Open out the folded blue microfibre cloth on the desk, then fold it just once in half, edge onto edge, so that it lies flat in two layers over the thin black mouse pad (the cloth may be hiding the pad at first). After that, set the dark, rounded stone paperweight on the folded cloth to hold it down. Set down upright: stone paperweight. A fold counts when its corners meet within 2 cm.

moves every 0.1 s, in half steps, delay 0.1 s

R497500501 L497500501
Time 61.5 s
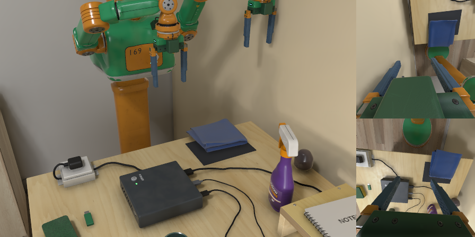C530 R493610497499600500592501540080e443558495 L568595542500600499408500460080e518546540

R498504503501504498500
R501510505501512498495
R508518507503520499500
R511526509504526498495
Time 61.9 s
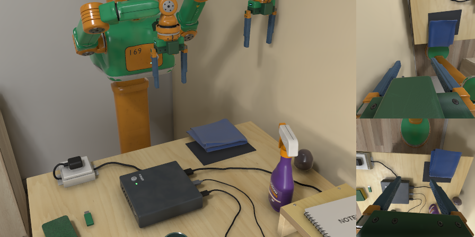C530 R494611498500600501594500534075e443558495 L568595542500600499408500460080e518546540

R512530511505530496500
R514530512505532496497
R514532512505532496500
R515532511506534494496
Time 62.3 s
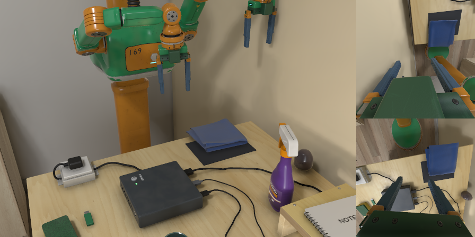C530 R497618500502600504599497511068e445561494 L568595542500600499408500460080e518546540

R515530511504534493500
R515532511503534495497
R514532512505534496500
R514530512506532494496
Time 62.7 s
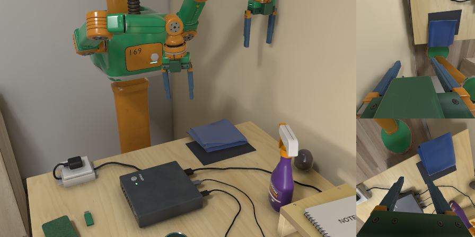C530 R501626503507600506599494484061e446563493 L568595542500600499408500460080e518546540

R515530511506532494500
R514532508505534496497
R515532511505534496500e510504503
R515530511505532496496
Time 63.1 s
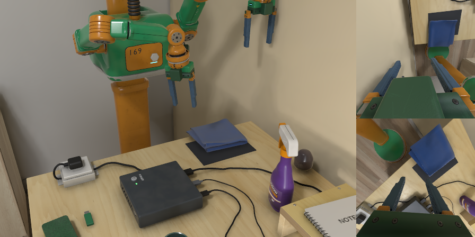C530 R505633505511599507591493459054e447566493 L568595542500600499408500460080e518546540

R515530511505532496500
R515532511504534493496
R515530511504534493500
R513530510505532496497
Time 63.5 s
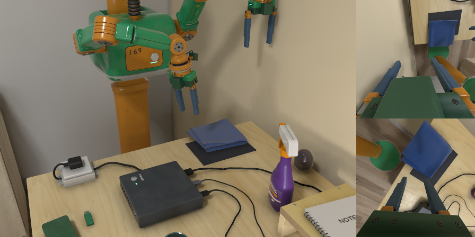C530 R509640507516598507577492437046e450567494 L568595542500600499408500460080e518546540

R515532511505532496500
R515530511506534494496
R515530511506534494500
R514530508503532495497
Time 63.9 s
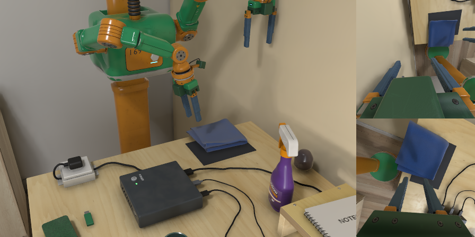C530 R513648509521598506558493419039e453569495 L568595542500600499408500460080e518546540

R514530508503532495500
R513526510505530496500
R509520508504524498500
R504514505502516497500
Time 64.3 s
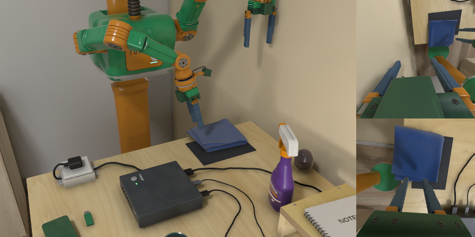C530 R516654511524597504537494407036e457571497 L568595542500600499408500460080e518546540

R501508503501508498500
hold
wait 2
R499500502
R499502502
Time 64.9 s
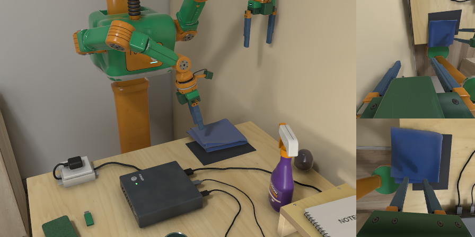C530 R517656511525597503532495405036e459572498 L568595542500600499408500460080e518546540

R502512501501502498500
R505522503e505526496
R507526504499502497500e506536494
R506526501e506538494
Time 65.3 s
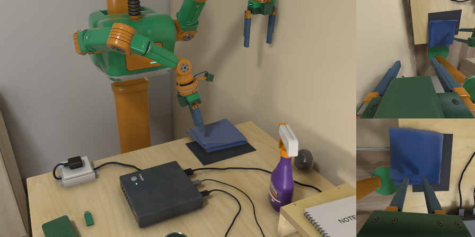C530 R518659511525597503531495405036e459575498 L568595542500600499408500460080e518546540

R504522500500502500500e505530499
R503516502e506524501
R501508503e502510501
R499502502e500504500
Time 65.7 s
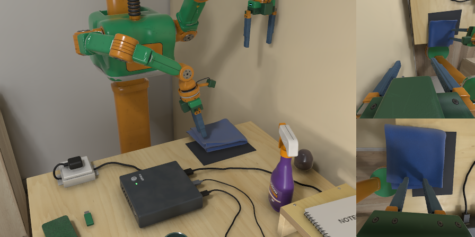C530 R519664512525597503529495405036e461582497 L568595542500600499408500460080e518546540

hold
hold
hold
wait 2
R495500501
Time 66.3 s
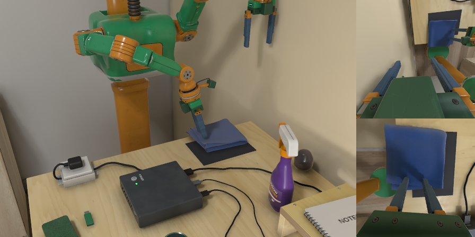C530 R520664512526597503529495405036e461582497 L568595542500600499408500460080e518546540

hold
R497498501
hold
hold
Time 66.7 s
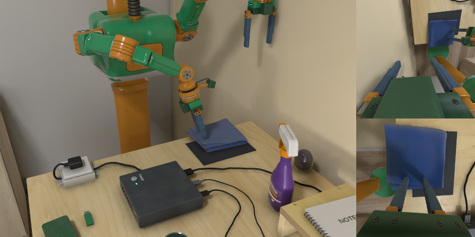C530 R519664512526597503529495405036e460582497 L568595542500600499408500460080e518546540

R497504501
R497508501
R497510501e498516496
R497510501e496518495
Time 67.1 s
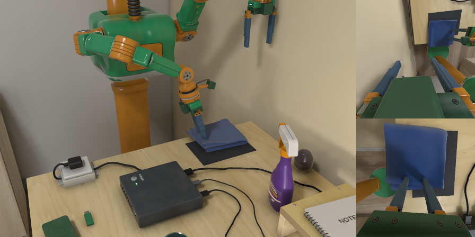C530 R519665512526597503530495405036e461582497 L568595542500600499408500460080e518546540

R497510501501502498497e496516495
R496512502e499516497
R496512502e501518498
R497512501500500500496e500522500
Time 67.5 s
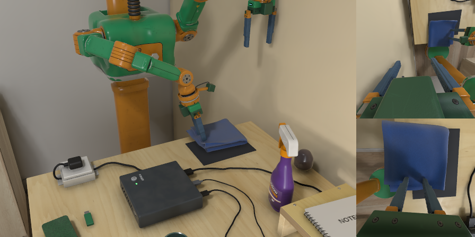C530 R519667512527596503529495404036e460586496 L568595542500600499408500460080e518546540

R497498501e502500501
R497494501500500500503e501488503
hold
hold
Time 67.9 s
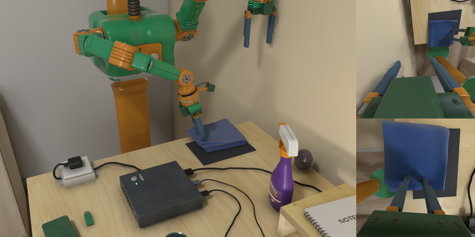C530 R519667512527596503529495404035e460586496 L568596542500600499408500460080e518546540

hold
hold
hold
R497504501500500500496
hold
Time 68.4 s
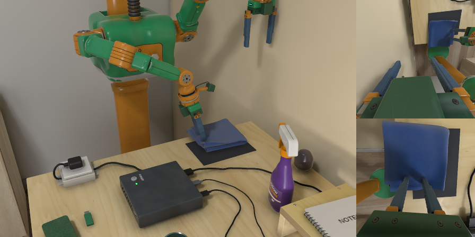C530 R519667512527596503529495404035e460586496 L568595542500600499408500460080e518547540

R497502501500500500496
hold
R498502499499500502496
hold
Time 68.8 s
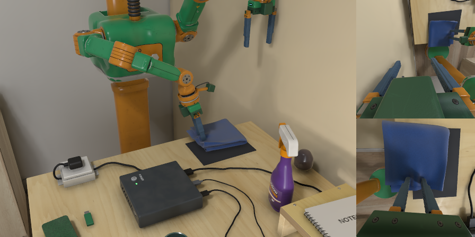C530 R519667512526596503529495404025e460586496 L568595542500600499408500460080e518547540

R499502502498500499496
hold
R497502501500500500496
hold
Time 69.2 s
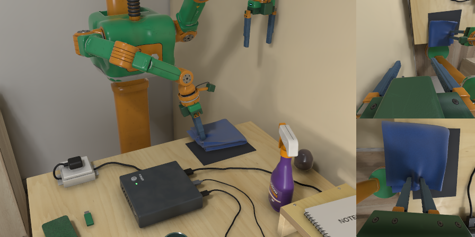C530 R519667512526596502529494404018e460586497 L568595542500600499408500460080e518547540

R497502501500500500496
hold
R497502501500500500496
hold
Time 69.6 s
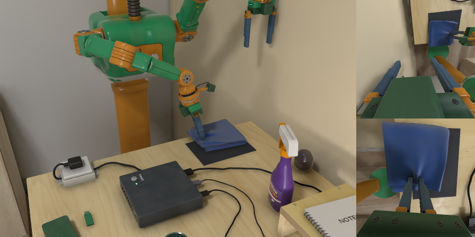C530 R519667512526596502529495404012e460586497 L568595542500600499408500460080e518547540

R497502501500500500497
hold
hold
hold
R502480501501498498497
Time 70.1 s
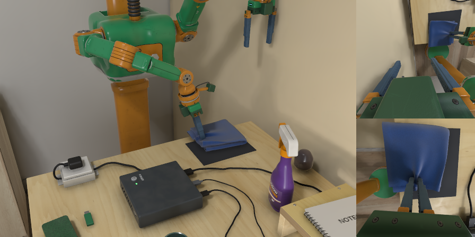C530 R519667512526596503529495404010e460586496 L568595542500600499408500460080e518547540

R504458500502496497505
R506454501500496496500
R503460502502498497500
R502476501501498498500
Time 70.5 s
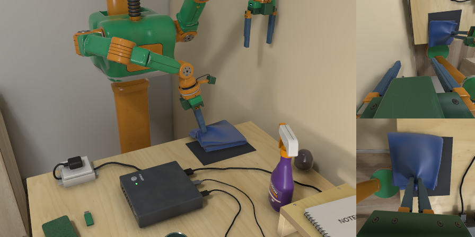C530 R521659512528596504531495405009e459582496 L568595542500600499408500460080e518547540

hold
hold
hold
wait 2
R504478500503500495500 L497498501500500500488
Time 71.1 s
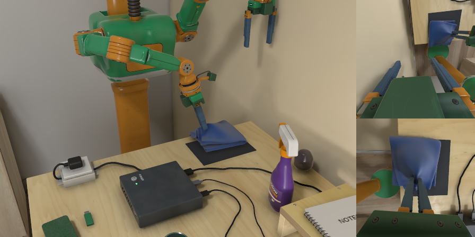C530 R521658512529596504531495405009e458581495 L568595542500600499408500460080e518547540

R512454500504500489500 L497498501500500500476
R517432498506498485500 L496500502
R523416497507498483500 L496500502500500500488
R527406497509498480500
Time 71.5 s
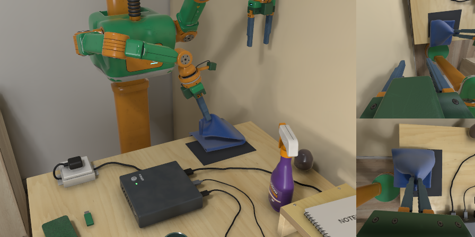C530 R525646511536593508532496405009e455578494 L568595542500600499408499460046e519547540

R529402498510498478500 L497500501500500500488
R533400498511496476500
R539400499512496475500 L497500501498500499488
R546402503513494473500
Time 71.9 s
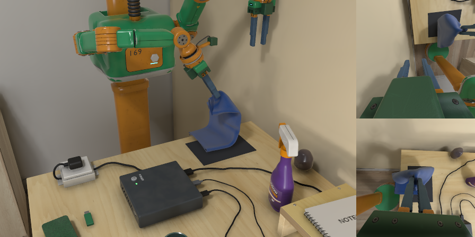C530 R532624511550585516533498406009e451573492 L568595542499600499408499460022e519547540

R552406506512492470500
R555406508513494468500
R557412509514494467500
R560434516512496467500 L496498502
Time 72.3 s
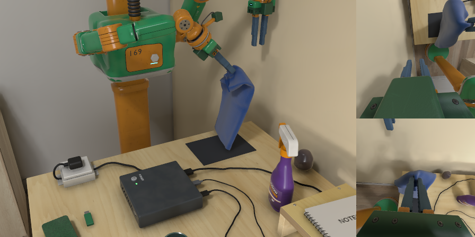C530 R544603512565571527538500408009e454572494 L568595542500600499408499460020e518546540

R560458520511498469500
R548476520509500475500
R533488514507500483500
R516496509
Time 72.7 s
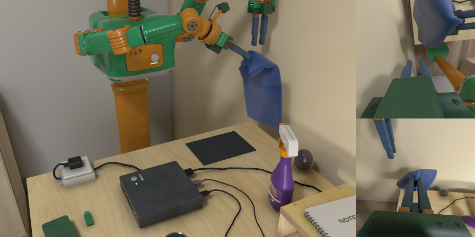C530 R556595516577555533540500408009e459575498 L568595542500600499408499460020e518546540

hold
hold
hold
R496500502501500498500
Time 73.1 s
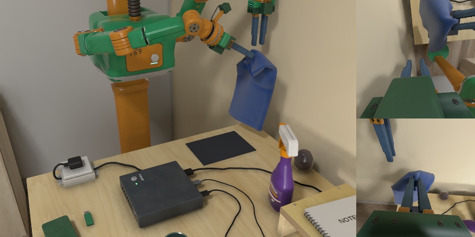C530 R557595516578553534540500408009e461576499 L568595542500600499408499460020e518546540

hold
L495500501
hold
hold
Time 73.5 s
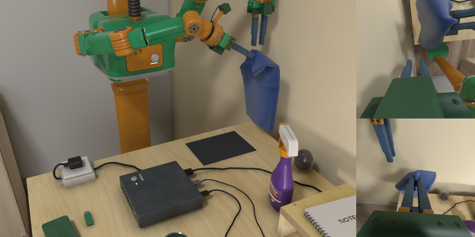C530 R557595516578553534540500408009e461576499 L568595542500600499408499460020e518546540

hold
hold
hold
hold
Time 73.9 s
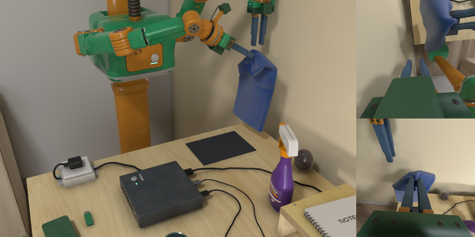C530 R557595516578553534540500408009e461576499 L568595542500600499408499460020e518546540

hold
hold
hold
hold
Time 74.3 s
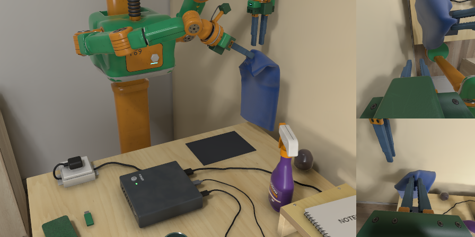C530 R557595516578553534540500408009e461576499 L568595542500600499408499460020e518546540

hold
hold
hold
hold
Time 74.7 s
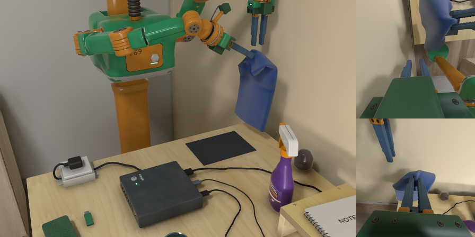C530 R557595516578553534540500408009e461576499 L568595542500600499408499460020e518546540

hold
hold
hold
hold
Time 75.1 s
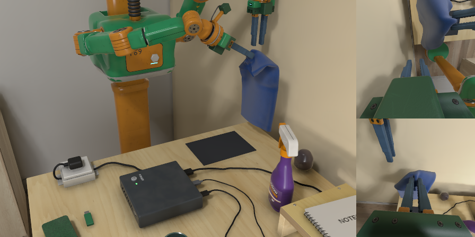C530 R557595516578553534540500408009e461576499 L568595542500600499408499460020e518546540

hold
hold
hold
hold
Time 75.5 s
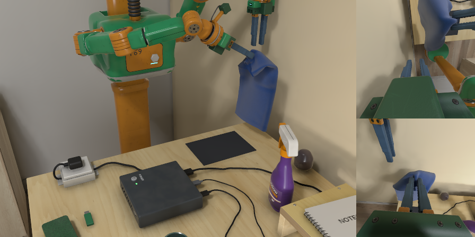C530 R557595516578553534540500408009e461576499 L568595542500600499408499460020e518546540

hold
hold
hold
hold
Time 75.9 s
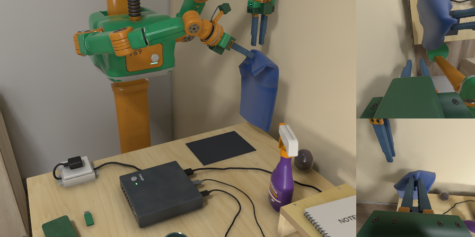C530 R557595516578553534540500408009e461576499 L568595542500600499408499460020e518546540

hold
hold
hold
hold
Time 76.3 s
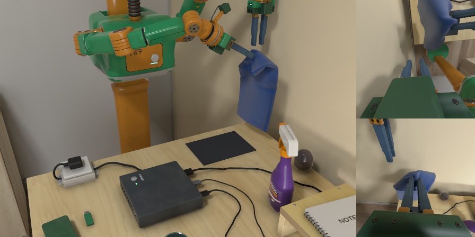C530 R557595516578553534540500408009e461576499 L568595542500600499408499460020e518546540

hold
hold
hold
hold
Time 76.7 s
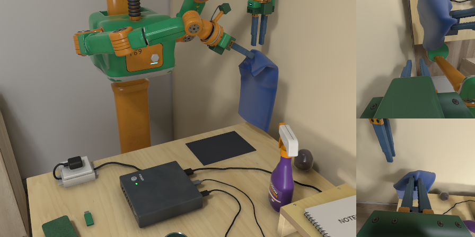C530 R557595516578553534540500408009e461576499 L568595542500600499408499460020e518546540

hold
hold
hold
hold
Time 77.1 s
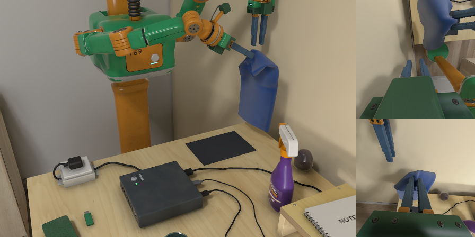C530 R557595516578553534540500408009e461576499 L568595542500600499408499460020e518546540

hold
hold
hold
hold
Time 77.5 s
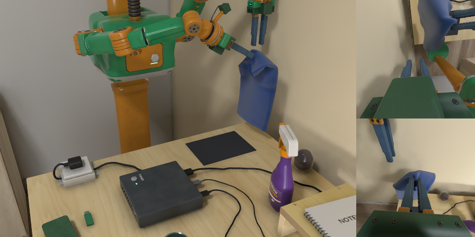C530 R557595516578553534540500408009e461576499 L568595542500600499408499460020e518546540

hold
hold
hold
hold
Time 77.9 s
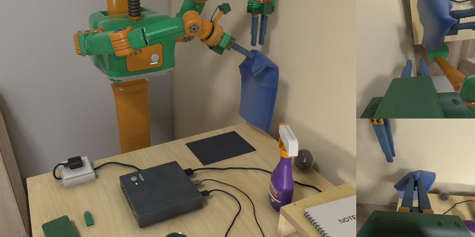C530 R557595516578553534540500408009e461576499 L568595542500600499408499460020e518546540

hold
hold
hold
hold
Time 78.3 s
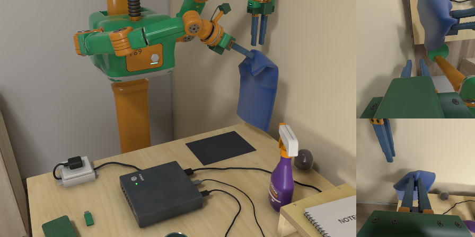C530 R557595516578553534540500408009e461576499 L568595542500600499408499460020e518546540

hold
hold
hold
hold
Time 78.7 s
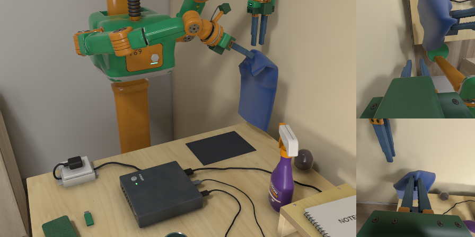C530 R557595516578553534540500408009e461576499 L568595542500600499408499460020e518546540

hold
hold
hold
hold
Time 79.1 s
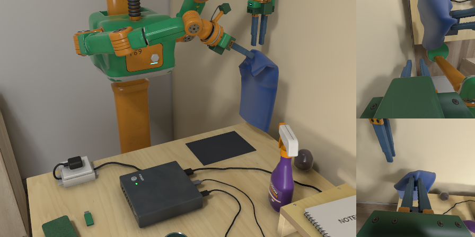C530 R557595516578553534540500408009e461576499 L568595542500600499408499460020e518546540

hold
hold
hold
hold
